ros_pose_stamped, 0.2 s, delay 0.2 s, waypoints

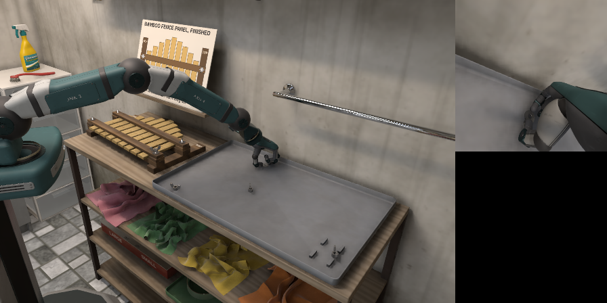R 813 95 2, 0 0 -100, 99 10 0, 9, tips 17 29 107, 18 63 108, 6 44 72. Base. Camera 399 -974 650, 22 86 -46, 97 -25 0
pose: {position: {x: 0.8131, y: 0.0951, z: 0.0017}, orientation: {x: 0.669, y: 0.743, z: 0.001, w: 0.001}}
gripper: {position: 0.0092}
thumb: {thumb_x: 0.0172, thumb_y: 0.0292, thumb_z: 0.1065}
index: {index_x: 0.0177, index_y: 0.0631, index_z: 0.1079}
middle: {middle_x: 0.0063, middle_y: 0.0437, middle_z: 0.0717}
base: {forward: 0.0000, left: 0.0000, turn_left: 0.000}

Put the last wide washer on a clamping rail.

pose: {position: {x: 0.8132, y: 0.0952, z: 0.0136}, orientation: {x: 0.669, y: 0.744, z: -0.003, w: 0.000}}
gripper: {position: 0.0000}
thumb: {thumb_x: 0.0182, thumb_y: 0.0328, thumb_z: 0.1047}
index: {index_x: 0.0187, index_y: 0.0577, index_z: 0.1059}
middle: {middle_x: 0.0063, middle_y: 0.0437, middle_z: 0.0687}
base: {forward: 0.0000, left: 0.0000, turn_left: 0.001}
